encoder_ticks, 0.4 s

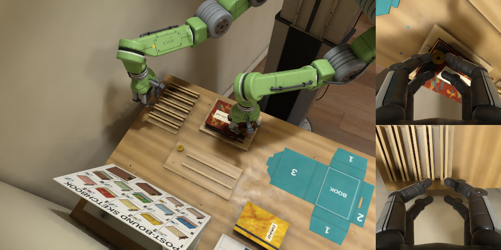R joints 14 -14 78 43 128 138 102, 499 -298 122, 0 0 -100, 98 21 0, 20, tips 19 -18 146, 18 18 147, -18 18 146, -18 -18 146. L joints -32 -42 80 67 133 131 -60, 357 27 70, 0 0 -100, 71 -70 0, 20, tips 19 17 147, 18 -18 147, -18 -14 145, -18 13 145. Torso joints 760. Base. Camera 779 252 1014, -28 -36 -89, -66 75 -9
2203,1892,2937,2543,3505,3614,3207,20,19,-18,146,18,18,147,-18,18,146,-18,-18,146,1687,1568,2956,2805,3556,3534,1360,20,19,17,147,18,-18,147,-18,-14,145,-18,13,145,760,0,0,2048

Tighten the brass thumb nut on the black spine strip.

2203,1893,2942,2539,3501,3619,3203,19,19,-18,146,18,18,147,-18,19,146,-18,-18,147,1706,1517,3004,2793,3568,3515,770,5,19,13,145,19,-10,145,-18,-12,145,-18,12,145,758,0,0,2048
